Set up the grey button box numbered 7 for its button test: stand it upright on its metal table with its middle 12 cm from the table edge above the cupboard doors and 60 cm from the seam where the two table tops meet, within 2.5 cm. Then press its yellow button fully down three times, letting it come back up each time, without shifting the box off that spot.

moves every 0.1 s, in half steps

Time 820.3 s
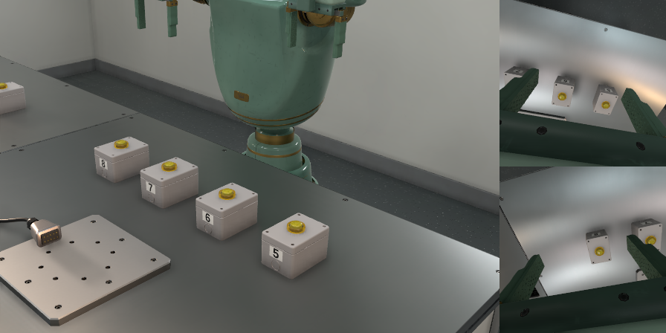C525 R449586629499600503571503430110e416532695 L536579566501600500570499429110e595519608

hold
L502500501
L507502496499496502500
L515506490500490506500
R501498502 L523510483504482509500e529530493
L529518479505476512500e538542490
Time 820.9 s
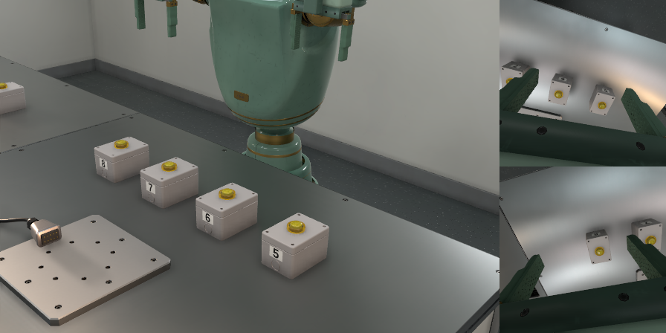C525 R449587629499600503571502430110e416532695 L539580564497600501575503434110e599522608

L533530476507472514500e545556487
L534540474510468517500e550568484
L530554473514466518500e547582480
L519570474516464519500e540594476
L504582478520466518500e527606468
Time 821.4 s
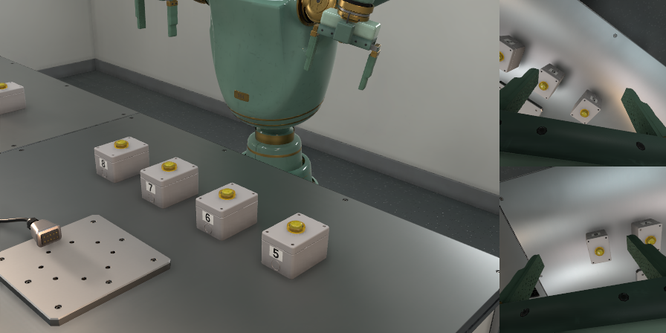C525 R449586629499600503571502430110e416532695 L547593557479598508589522461110e611542603

L481592485523470515500e512614462
L456598492526474511500e492618454
L430600500527478509500e470616448
L406594510524484504500e449608445
L385584519521492499500e426594443
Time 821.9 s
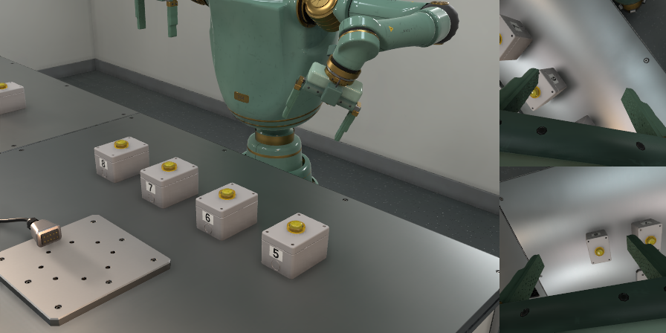C525 R449587629499600503571503430110e416532695 L533619555466591525592537489110e606573590

L369566525514500495500e406578443
L362550529506512493500e389558445
L364534527498526493500e380538453
L371516525487536494500e374518460
L380502523481540493500e375502470
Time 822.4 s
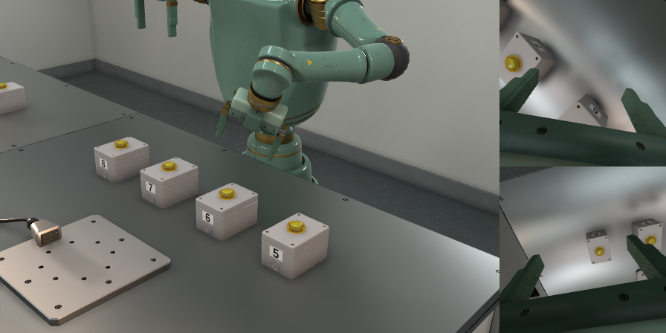C525 R449587629499600503571503430110e416532695 L501631560475591533592533480110e576587576

L388490522477540492500e377488479
L399480520473538491500e385478488
L410474517472536490500e395470497
L424470515473532491500e408466504
L435470511475526493500e421466508
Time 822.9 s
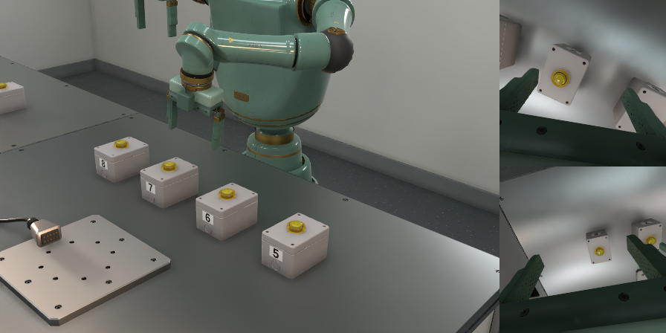C525 R449586629499600503571503430110e417532695 L471627566495599516579514441110e546580574

L447472511477522494500e437468510
L459474507479516494500e450472509
L472480505485512496500e462480508
L484488504490508497500
L493492502
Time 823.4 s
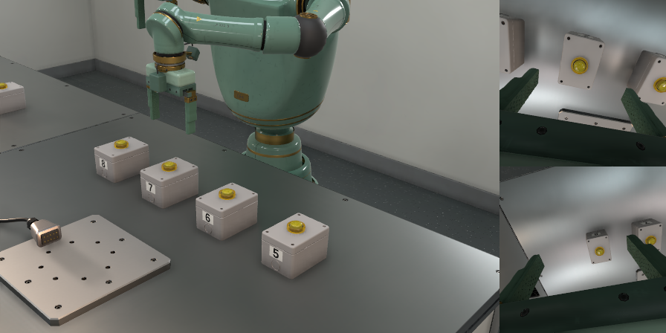C525 R449586629499600503571503430110e417532695 L461622568501600500570499429110e533574576

hold
hold
L499508502
L498518501
L498530499
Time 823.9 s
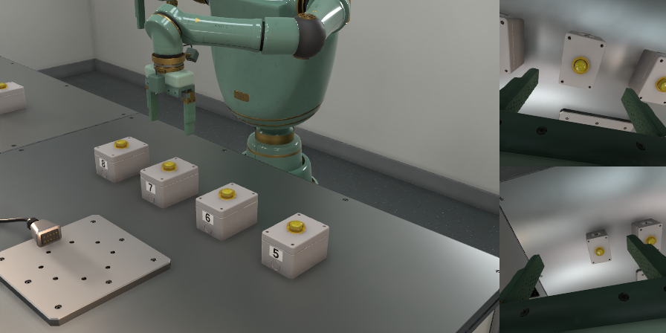C525 R449586629499600503571503430110e416532695 L461623568501600500570499429110e533575576

L498542499
L498556499
L496564499
L496568499
L498570501
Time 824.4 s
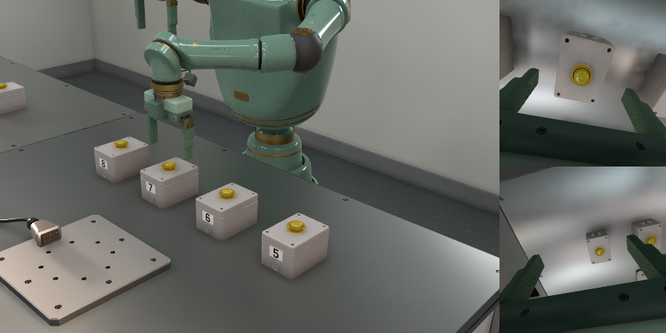C525 R449586629499600503571503430110e416532695 L460639568501600500570499429110e532584577

L499570504
L499568504
L500560500
L500552500
L500538500
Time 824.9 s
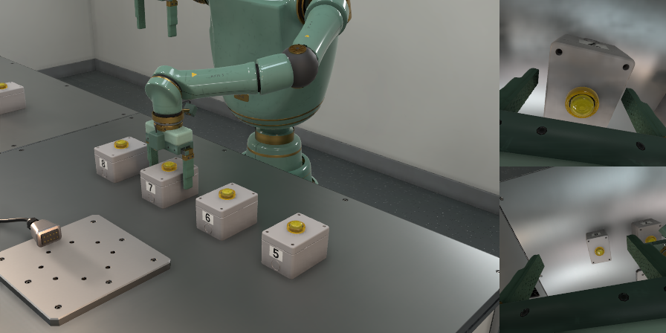C525 R449586629499600503571503430110e416532695 L459656568501600500570499429110e530593580

L500522500
L500510500
hold
hold
L501498502500500500491
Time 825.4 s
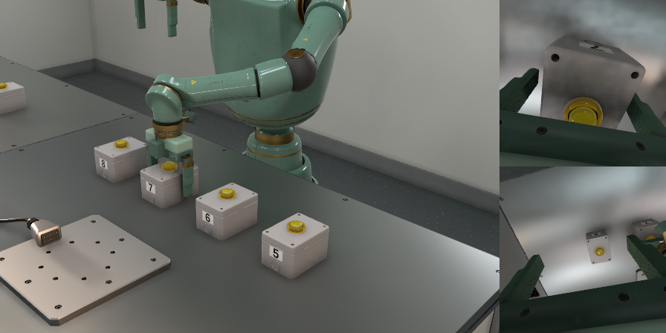C525 R449586629499600503571503430110e416532695 L459660568501600500570499429110e530595581

hold
hold
L500498500500500500491
hold
L500498500500500500491
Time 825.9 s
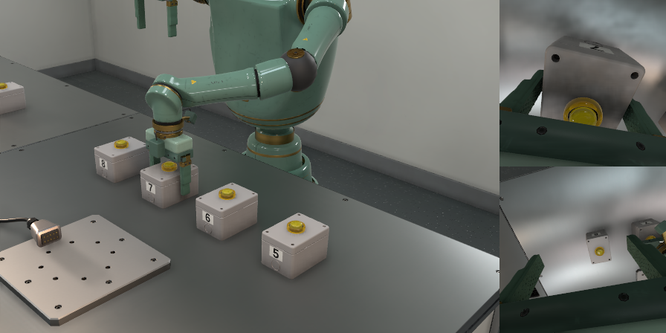C525 R449586629499600503571503430110e416532695 L459659568501600500570499429092e530595581

hold
L502498501500500500491
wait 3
L499500502500500500491
hold
hold
L500496500
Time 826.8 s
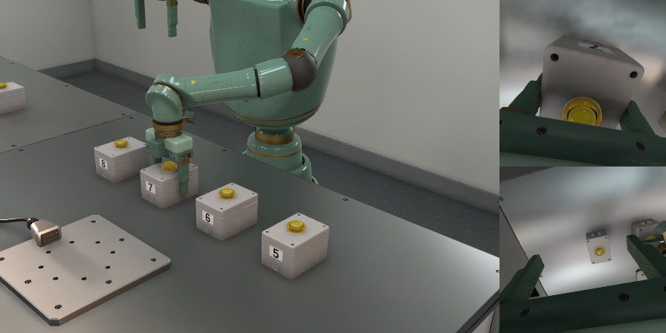C525 R449586629499600503571503430110e416532695 L459659568501600500570499429080e530595581

L502490501
L502482501
L505476503
L510470509
L517466513
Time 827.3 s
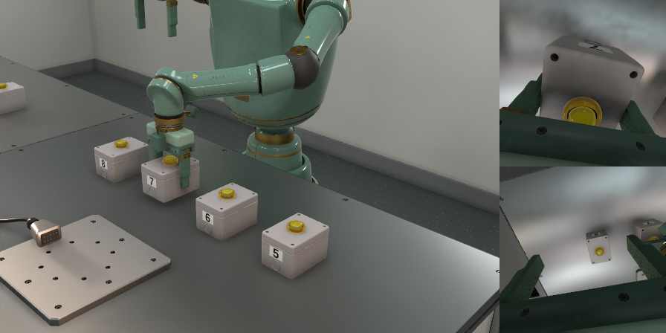C525 R449586629499600503571503430110e416532695 L460655569501600500570499429080e532593579

L524466517
L531470523500500500500
L538476527
L544482529
L549486526
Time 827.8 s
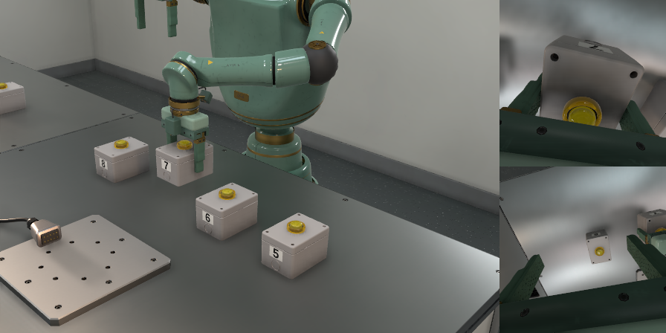C525 R449586629499600503571502430110e416532695 L469648575501600500570499429080e542589576

L554488523
L558490522
L561492521
L564494517
L565498513
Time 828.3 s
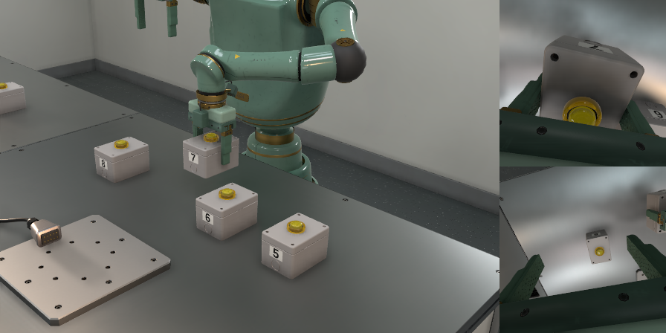C525 R449586629499600503571502430110e416532695 L484646580501600500570499429080e557587574

L561502510
L561506506
L557510503
L554514500
L546520498
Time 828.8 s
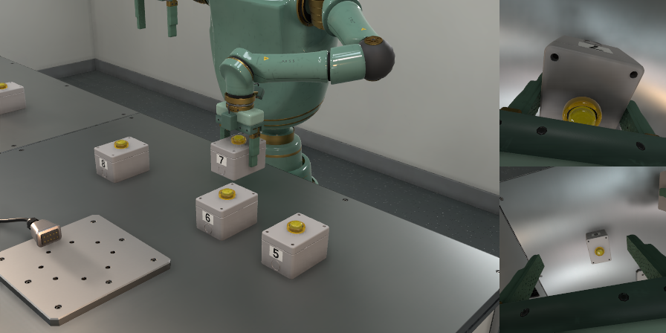C525 R449586629499600503571503430110e416532695 L500649581501600500570499429080e572586575

L538524498
L527528499
L517530498
L511528499
L506522500
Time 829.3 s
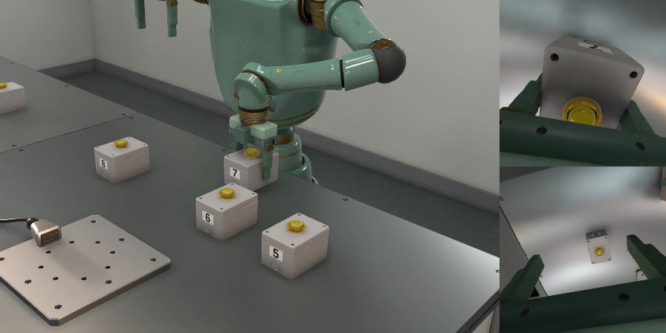C525 R449586629499600503571503430110e416532695 L506657581501600500570499429080e578588577

L502514501
L501508502
L501504502
hold
hold
L500500500500500500521
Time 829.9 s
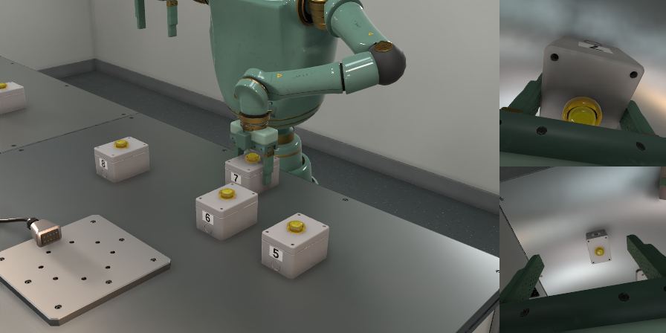C525 R449586629499600503571503430110e416532695 L507659581501600500570499429080e578589577

hold
hold
hold
L499492502
L499480502
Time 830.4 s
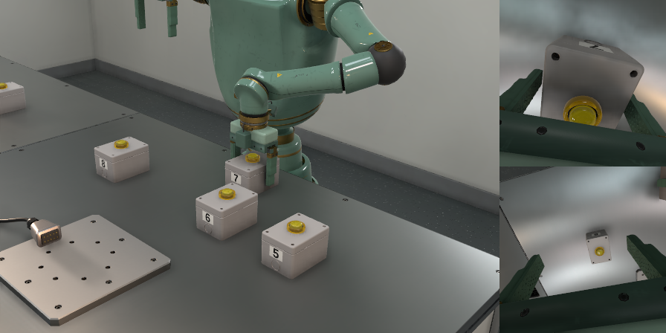C525 R449586629499600503571503430110e416532695 L507658581501600500570499429101e578589577

L499464502
L501448502
L502440501
L501440502
L499446502500500500491
